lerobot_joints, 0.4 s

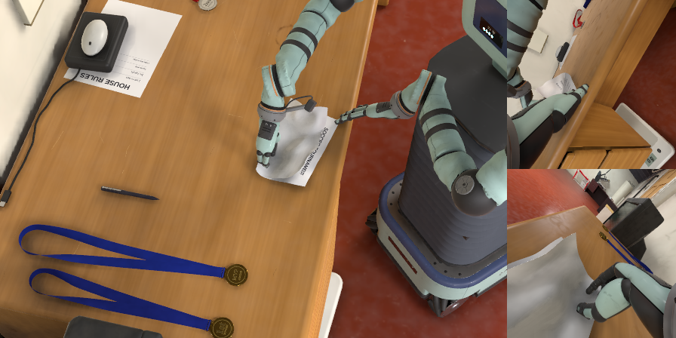R joints 35 39 -30 90 66 -68 18, 546 -195 765, 0 0 -100, 83 55 0, 10, tips 13 23 104, 13 54 105, 5 36 59. L joints 63 6 -95 103 40 -97 95, 294 -129 742, 19 15 -97, -64 77 0, 25, tips 47 -87 63, 22 -121 81, 3 -129 85. Torso joints 229. Camera 953 576 2253, -21 -45 -87, -85 52 -6
{"right_j1.pos": 34.9, "right_j2.pos": 39.0, "right_j3.pos": -29.8, "right_j4.pos": 90.5, "right_j5.pos": 65.5, "right_j6.pos": -67.7, "right_j7.pos": 18.1, "right_grip.pos": 12, "right_thumb_x.pos": 12.8, "right_thumb_y.pos": 22.7, "right_thumb_z.pos": 104.3, "right_index_x.pos": 13.2, "right_index_y.pos": 53.7, "right_index_z.pos": 104.7, "right_middle_x.pos": 5.4, "right_middle_y.pos": 36.4, "right_middle_z.pos": 58.9, "left_j1.pos": 63.4, "left_j2.pos": 5.9, "left_j3.pos": -94.5, "left_j4.pos": 102.9, "left_j5.pos": 40.1, "left_j6.pos": -96.9, "left_j7.pos": 95.2, "left_grip.pos": 32, "left_thumb_x.pos": 47.2, "left_thumb_y.pos": -86.9, "left_thumb_z.pos": 62.8, "left_index_x.pos": 22.5, "left_index_y.pos": -120.8, "left_index_z.pos": 80.9, "left_middle_x.pos": 3.5, "left_middle_y.pos": -129.1, "left_middle_z.pos": 85.4, "t1.pos": 228.6}

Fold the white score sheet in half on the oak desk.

{"right_j1.pos": 34.8, "right_j2.pos": 38.9, "right_j3.pos": -29.8, "right_j4.pos": 90.1, "right_j5.pos": 65.3, "right_j6.pos": -67.1, "right_j7.pos": 17.5, "right_grip.pos": 12, "right_thumb_x.pos": 12.8, "right_thumb_y.pos": 23.7, "right_thumb_z.pos": 104.2, "right_index_x.pos": 13.2, "right_index_y.pos": 55.4, "right_index_z.pos": 105.0, "right_middle_x.pos": 5.5, "right_middle_y.pos": 36.3, "right_middle_z.pos": 61.4, "left_j1.pos": 63.6, "left_j2.pos": 5.8, "left_j3.pos": -94.4, "left_j4.pos": 102.7, "left_j5.pos": 40.5, "left_j6.pos": -96.8, "left_j7.pos": 94.9, "left_grip.pos": 28, "left_thumb_x.pos": 47.0, "left_thumb_y.pos": -87.2, "left_thumb_z.pos": 62.4, "left_index_x.pos": 22.6, "left_index_y.pos": -119.7, "left_index_z.pos": 81.7, "left_middle_x.pos": 4.5, "left_middle_y.pos": -127.0, "left_middle_z.pos": 87.9, "t1.pos": 228.3}
